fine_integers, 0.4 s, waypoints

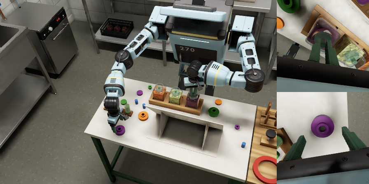R 654 -328 71, 0 0 -100, 100 -1 0, 87. L 341 51 142, 0 0 -100, 38 -92 0, 13. Base. Camera 1428 274 1410, -59 -32 -74, -37 92 -11
65373,-32799,7091,22285,22103,8,8655,34109,5058,14168,30805,6111,-26,1256,0,0,0

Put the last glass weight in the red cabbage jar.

65366,-32787,7075,22285,22105,9,8655,34112,5162,13430,30792,6107,-8,656,-4,2,1
